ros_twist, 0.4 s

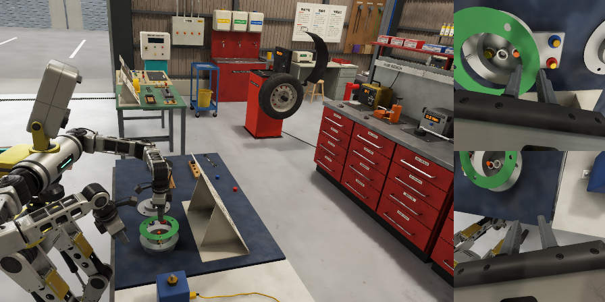R 405 -243 176, 20 31 -93, 65 -76 -12, 29. L 476 -6 99, 1 1 -100, -8 100 1, 25. Base. Camera 741 -1073 886, -2 91 -41, 100 5 6

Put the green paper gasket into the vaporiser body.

right_twist: {linear: {x: 0.000, y: 0.000, z: 0.000}, angular: {x: 0.00, y: 0.00, z: 0.00}}
right_gripper: {position: 0.029}
left_twist: {linear: {x: -0.001, y: 0.003, z: -0.007}, angular: {x: -0.01, y: 0.01, z: 0.00}}
left_gripper: {position: 0.021}
cmd_vel: {linear: {x: 0.000, y: 0.000}, angular: {z: 0.000}}
